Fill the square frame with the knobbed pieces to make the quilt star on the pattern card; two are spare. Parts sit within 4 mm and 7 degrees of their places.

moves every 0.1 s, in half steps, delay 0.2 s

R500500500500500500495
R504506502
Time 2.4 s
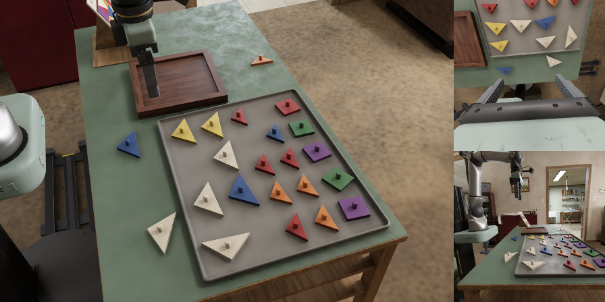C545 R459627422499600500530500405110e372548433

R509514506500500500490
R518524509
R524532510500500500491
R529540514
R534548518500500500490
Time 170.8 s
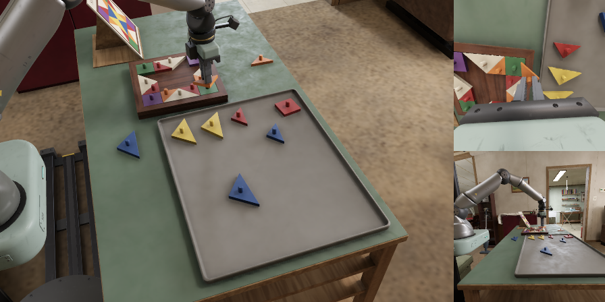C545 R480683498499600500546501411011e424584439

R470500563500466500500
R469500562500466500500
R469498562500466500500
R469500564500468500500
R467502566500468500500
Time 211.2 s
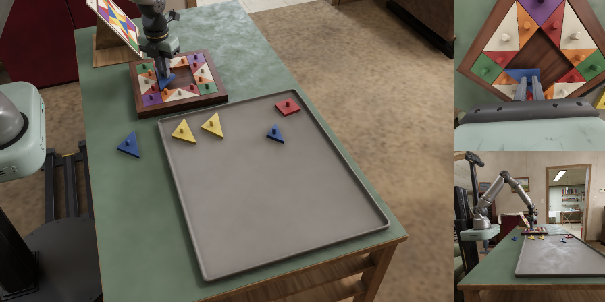C545 R448694520499600499589500455011e401568481

R497506499
R497506499
hold
R500504500
R500504500
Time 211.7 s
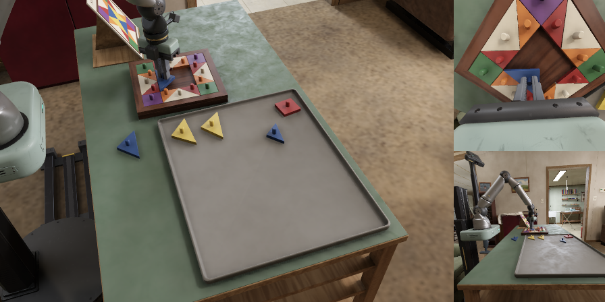C545 R447696520499600499589500455011e402569481

R500504500
R500504500
hold
hold
hold
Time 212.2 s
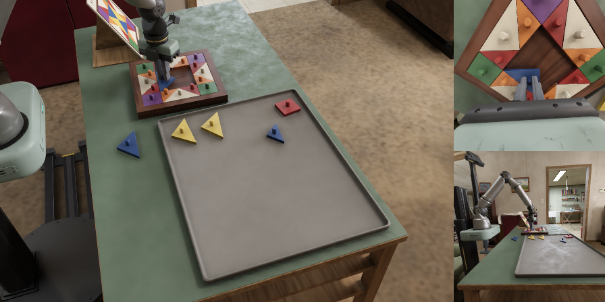C545 R447697520499600499589500455011e402569481

hold
hold
hold
R500500500500500500517
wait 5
R500488500
R500476500
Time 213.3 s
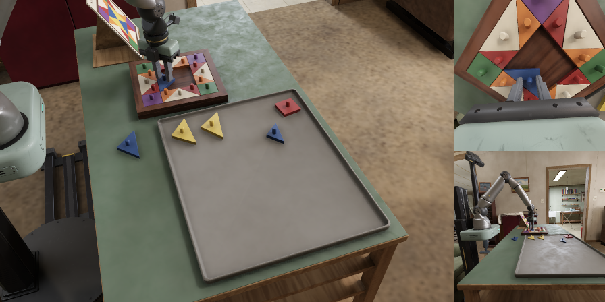C545 R447697520499600499589500455028e402569481

R502466496
R508462487
R520464472500498500500
R531468457500496500500
R541480443500494500500
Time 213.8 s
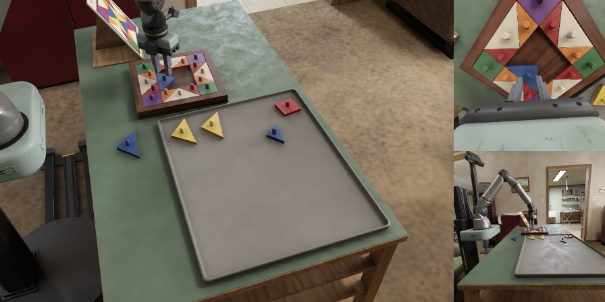C545 R448690518499600499589500455028e399566479

R547488434500490500500
R553496428500488500500
R558502425500488500500
R560504424498488501500
R558502425498488501500
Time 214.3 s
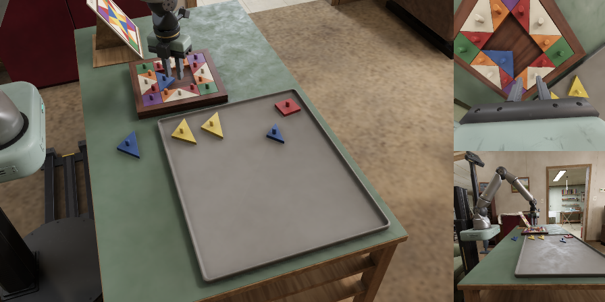C545 R459685502500600499592500462028e402565469

R553502428500490500500
R548506432500490500500
R547512437499490498500
R544516444499492498500
R535524452500494500500
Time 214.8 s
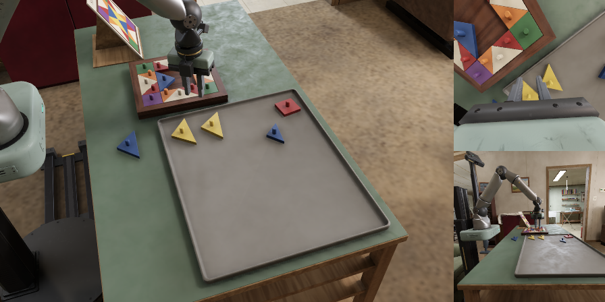C545 R475686482499600499596501472028e410569459

R528530462500496500500
R518534473
R509536484500498500500
R506534494
R503530501
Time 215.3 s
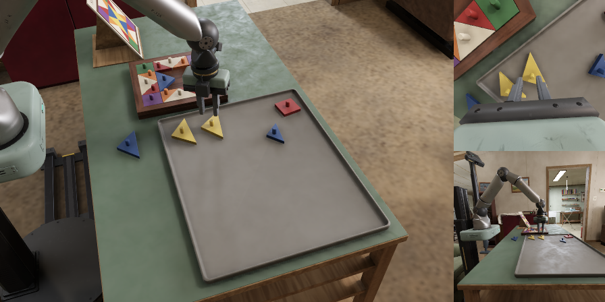C545 R483693470499600499597501477028e417575453

R501522502
R500516500
R500508500
hold
hold
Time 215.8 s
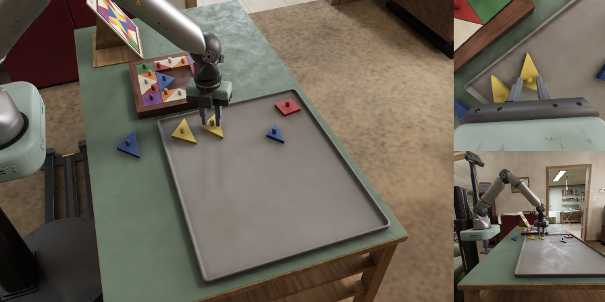C545 R484700469499600499598501478028e421579453

R500500500500500500472
hold
hold
hold
hold
hold
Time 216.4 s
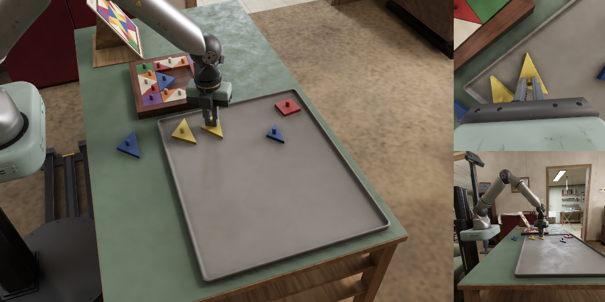C545 R484701469499600499598501478011e421579453

R500488500
R499476498
R499464498
R499458503500502500500
R494456516500508500500
R487458528500514500500
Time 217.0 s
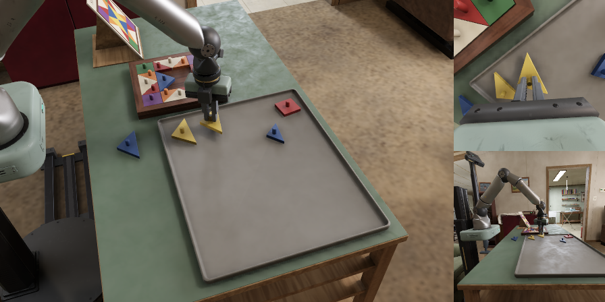C545 R484695469499600499598501478011e419577453

R482468531500524500500
R480480531500530500500
R480488531500532500500
R480492531500534500500
R481492529500534500500
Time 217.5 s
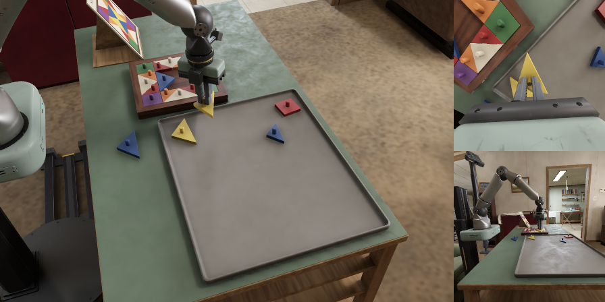C545 R480686477499600499591500459011e412571457

R481492529500534500500
R481496529500532500500
R481498532500532500500
R481498532500534500500
R481498532500534500500
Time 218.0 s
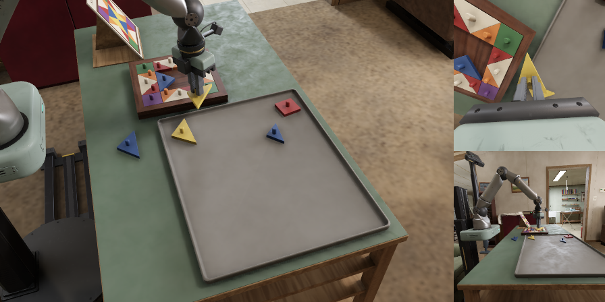C545 R474684485499600499573500432011e408568463

R482500531500532500500
R482500531501532502500
R482498531501532502500
R481498532500532500500
R481498532500534500500
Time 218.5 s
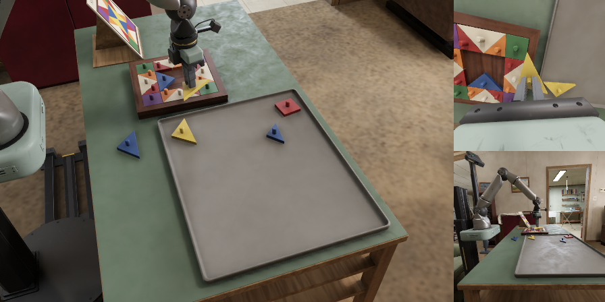C545 R469684494499600500548501412011e405567470

R482498531500534500500
R482498531500532500500
R481500532500532500500
R480502531500534500500
R480504531500532500500
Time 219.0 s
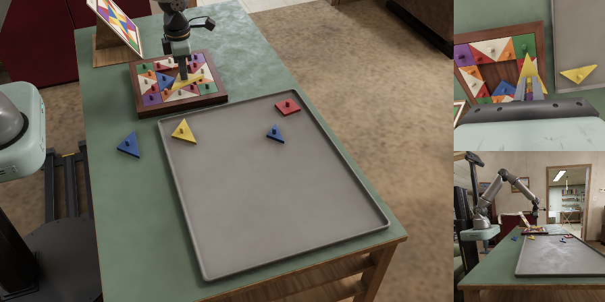C545 R464684503499600500518501402011e401566476

R480508535500530500500
R479514536500528500500
R481522532500518500500
R486526522500508500500
R494528509
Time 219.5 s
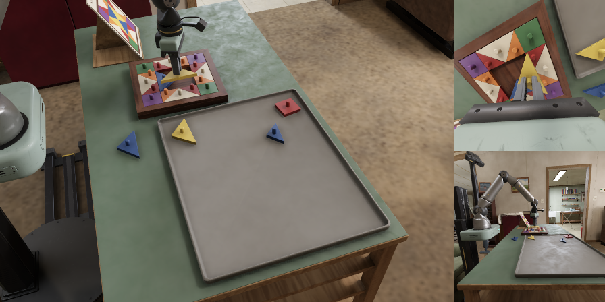C545 R459686512499600501490500401011e398567483

R498528501
R502522499
R500516500
R500508500
hold
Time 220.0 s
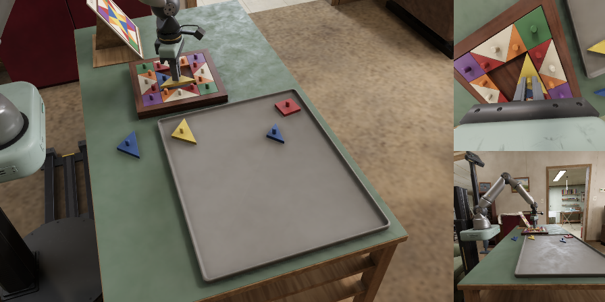C545 R458693514499600501488500401011e400570486

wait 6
R500502500
hold
R500504500
R500504500
R500504500
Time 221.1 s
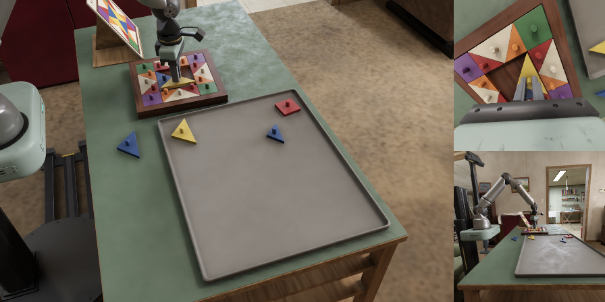C545 R458694514499600501488500401011e401570487

R498506501
R497508499
R499506498
R499506498
R499506498
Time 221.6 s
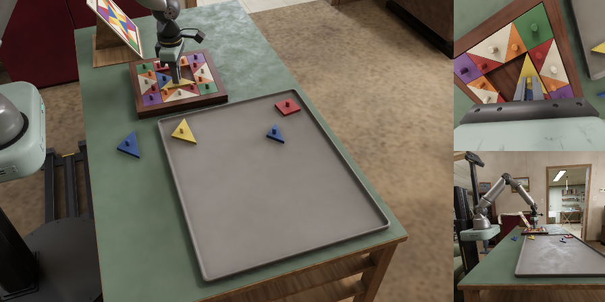C545 R457695514499600501488501401011e401571487

R498504497
R499502498
R500502500
R500502500
hold
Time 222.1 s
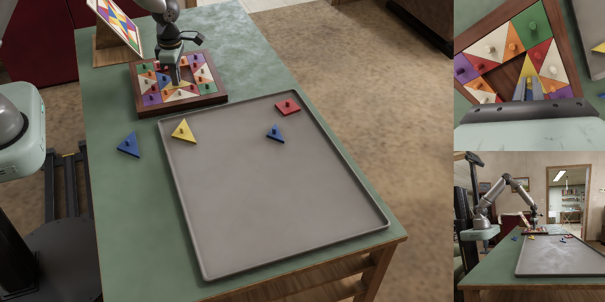C545 R457697514499600501488501401011e402571487

hold
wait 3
R500500500500502500517
hold
hold
hold
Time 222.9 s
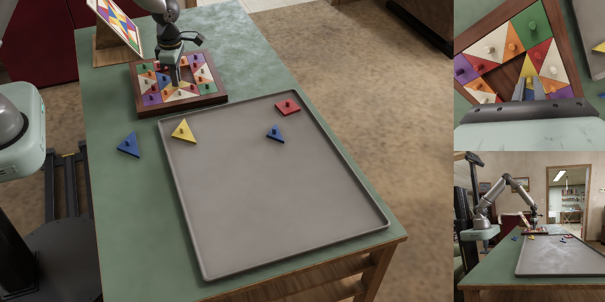C545 R457697514499600501487501401028e402571487

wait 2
R500490500
R501478497
R501466494
R504460488
R507462471500506500500
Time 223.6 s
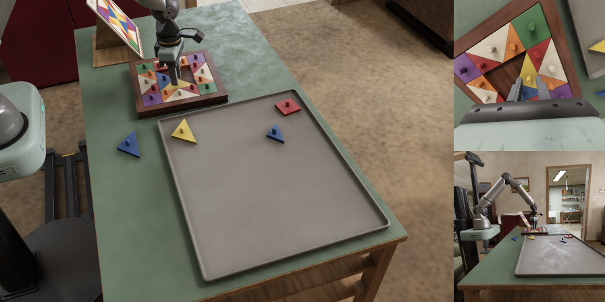C545 R457694513499600501487501401028e401570487

R510470450500512500500
R512480432500520500500
R511488420500526500500
R512496410500528500500
R512500407500530500500
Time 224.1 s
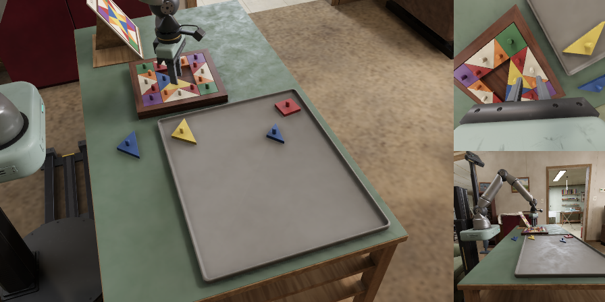C545 R459686501499600501475501403028e397565480

R510504411498530501500
R507506418498526501500
R507510425500524500500
R509514431500524500500
R509522441500520500500
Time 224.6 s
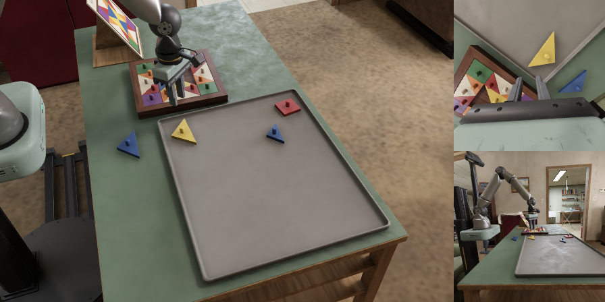C545 R462686477499600501451500413028e398563472

R505530451500514500500
R502536467500508500500
R503538483
R503534493
R502528499
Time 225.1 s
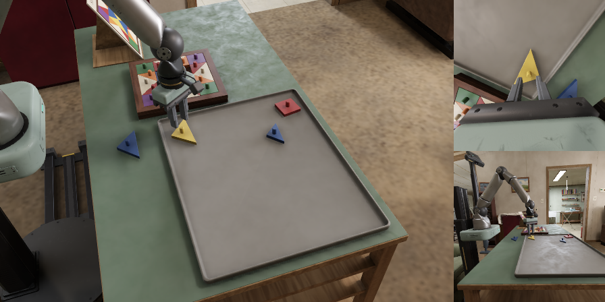C545 R463694464499600501439501421028e404566467

R501522502
R501518502
R501510502
hold
hold
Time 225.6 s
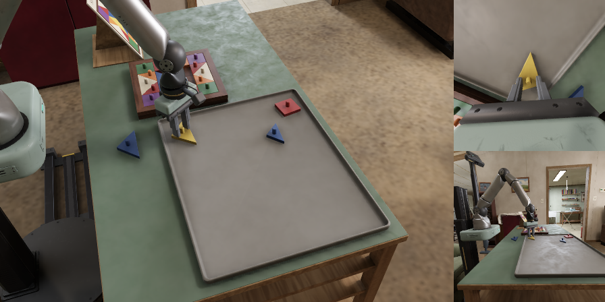C545 R464701463499600501439500421028e409570467

R500500500500500500472
hold
hold
hold
hold
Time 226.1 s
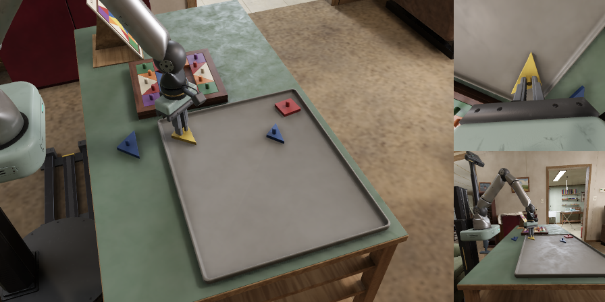C545 R464701464499600501439501421011e409570467

hold
R502488499
R502474499
R500462500
R499458506
R496454519500496500500
R495454535500488500500
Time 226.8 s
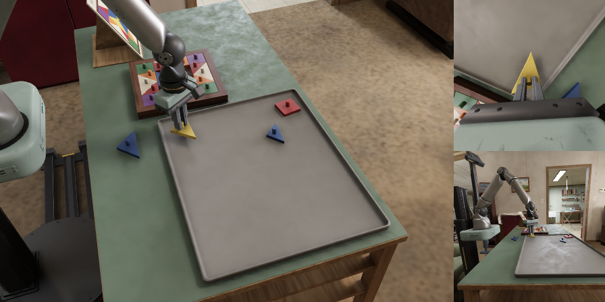C545 R464694464499600501439501421011e406567467

R492466546498478501500
R491478552500470500500
R491488552500466500500
R492492546500466500500
R494496548500466500500
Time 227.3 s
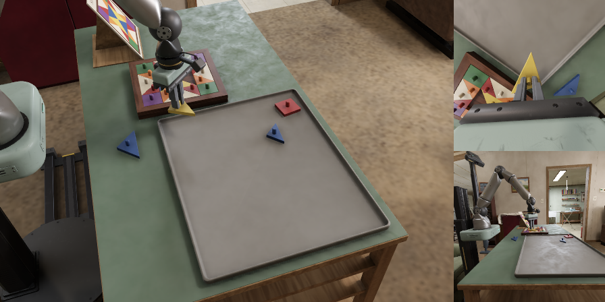C545 R462685475499600501455500411011e399563469

R494496548500466500500
R492498546500466500500
R491500544500466500500
R490500546500466500500e497502517
R491498547500466500500e497502517
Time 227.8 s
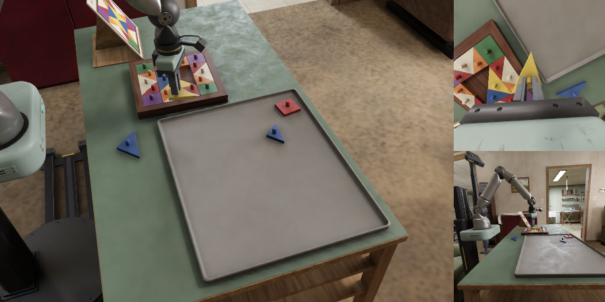C545 R460684487499600500486500401011e397562472

R492498546500466500500e499504513
R492498546500468500500
R494498548502468499500
R492498549501466502500
R491498547501466502500
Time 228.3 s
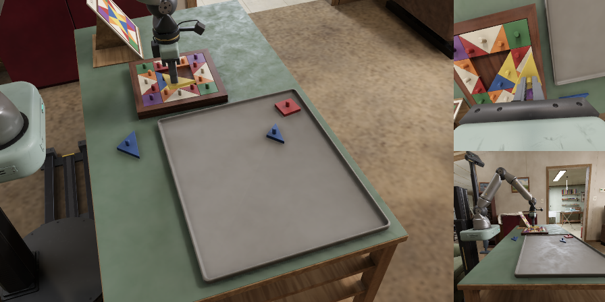C545 R458684500499600500519500402011e397563476

R492500549500466500500
R492500549500466500500
R492500549500466500500
R492500549502466499500
R489504548500468500500
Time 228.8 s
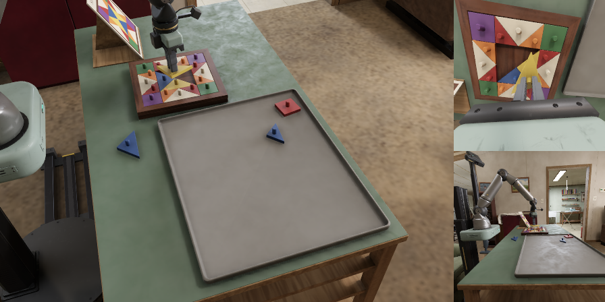C545 R456683514499600500550500413011e397565479

R490508550500472500500
R492512549500476500500
R492520539500484500500
R493530526
R497530514
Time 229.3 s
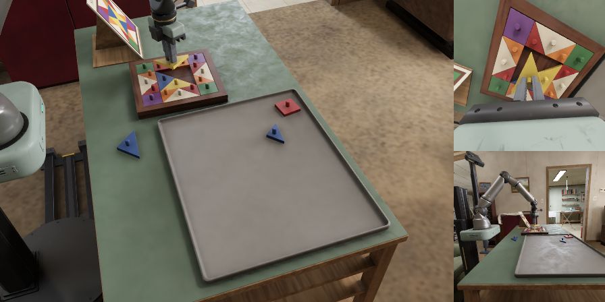C545 R454686527499600499571500429011e399568484

R501528504502500499500
R500522500
R500518500
hold
hold
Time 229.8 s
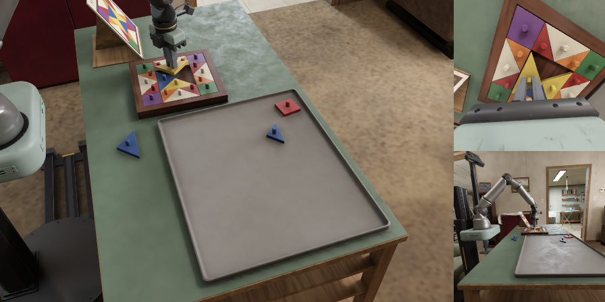C545 R453693530499600500572501430011e402572487

hold
R500500500
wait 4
R502502499
hold
R500504500
R500504500
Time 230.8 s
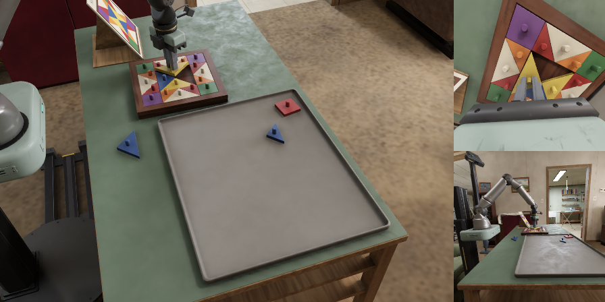C545 R453694530499600500572501430011e403572488

R500506500
R500506500
R498506501
R498506501
R497506499
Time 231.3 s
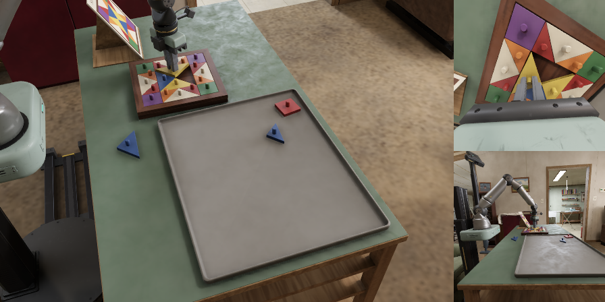C545 R453695530499600500572501430011e403573488

R499506498
R500504500
R500504500
hold
hold
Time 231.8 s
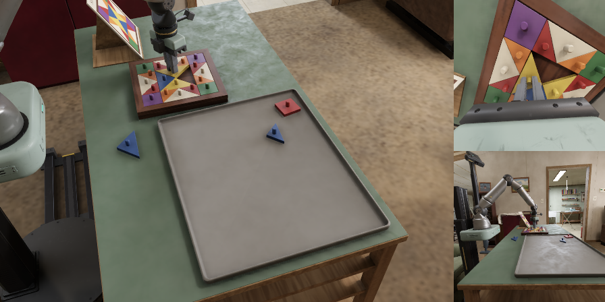C545 R453697529499600500572501430011e404574489

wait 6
R499502503
hold
R500500500500500500517
hold
R500500500
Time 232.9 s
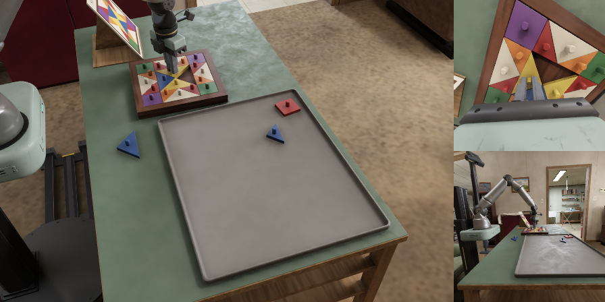C545 R453697530499600500572501430016e404574489

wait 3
R500490500
R500476500
R499466496
R498460489
R492462474498502501500
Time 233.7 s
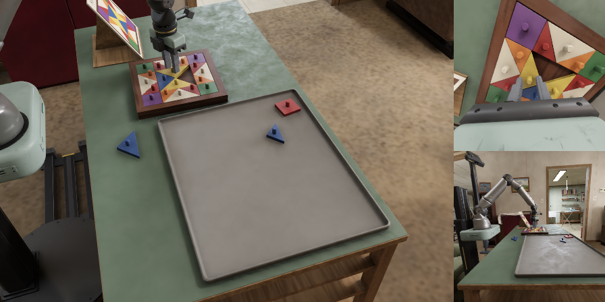C545 R453695530499600500572501430028e403573488

R484468455498506501500
R482478437500510500500
R481484426500512500500
R477492416500516500500
R471498411500518500500
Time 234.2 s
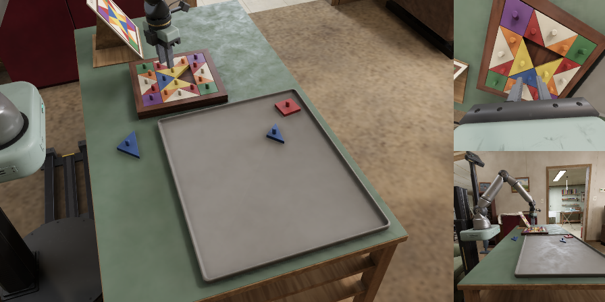C545 R450686520499600500569500427028e397565481

R469500408500520500500
R469500408498520501500
R469500408498518501500
R470502409500518500500
R473502410500520500500
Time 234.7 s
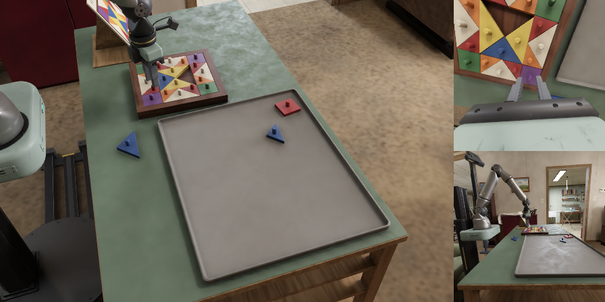C545 R442685496499600500555500417028e389557470

R472504412498520501500
R473506417498516501500
R474510421500516500500
R476514432500514500500
R479520440498512501500
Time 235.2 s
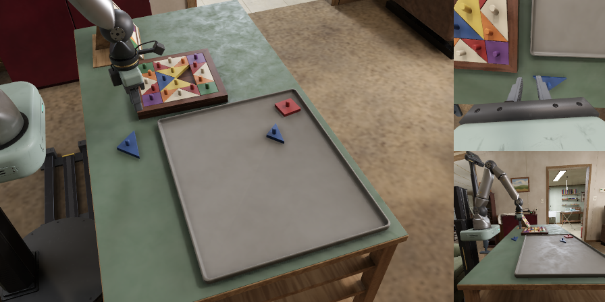C545 R434685472499600500540500408028e383553460

R483528449498510501500
R488534460500506500500
R493538476
R498538489
R499534498
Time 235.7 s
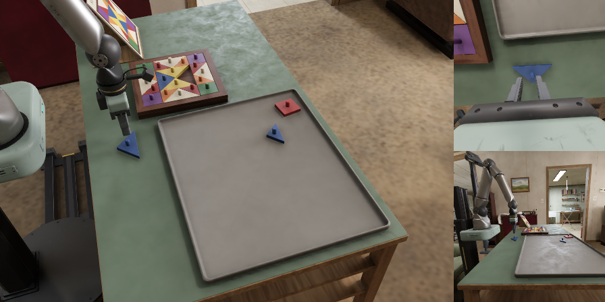C545 R429692456499600500530500405028e385554455

R499528498
R499522498
R500516500
R498508501
hold
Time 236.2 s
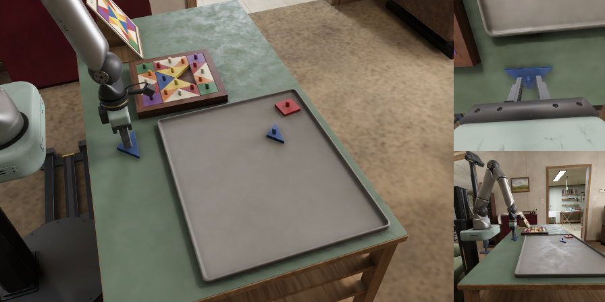C545 R428701454499600500530500405028e394558455

hold
R501500502500500500472
hold
hold
hold
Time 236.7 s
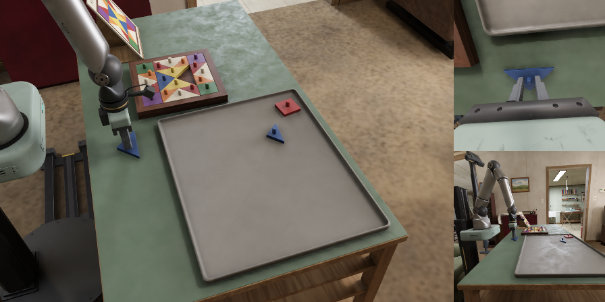C545 R428702455499600500530500405011e395558455

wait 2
R500490500
R500478500
R499466498
R500458500
R504452509
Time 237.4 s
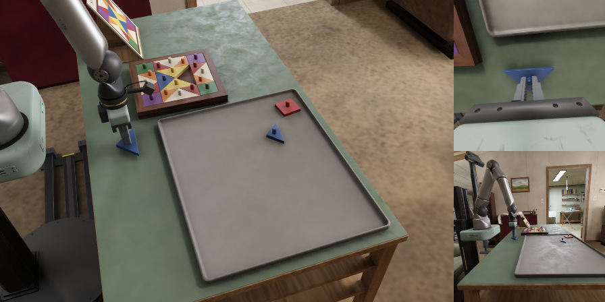C545 R428698455499600500530500405011e393557455

R512450521
R523460542
R532472563500502500500
R537484576
R539488582
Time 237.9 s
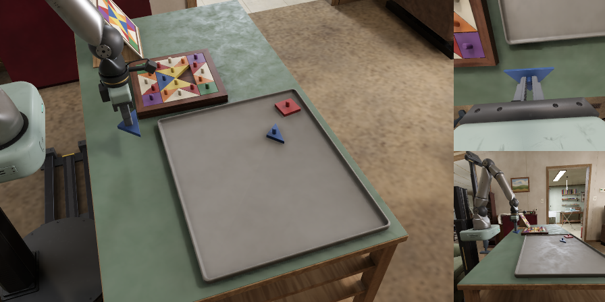C545 R432686461499600500530500405011e382552456

R541494586
R541498586
R542498587
R544498586500502500500
R543498585
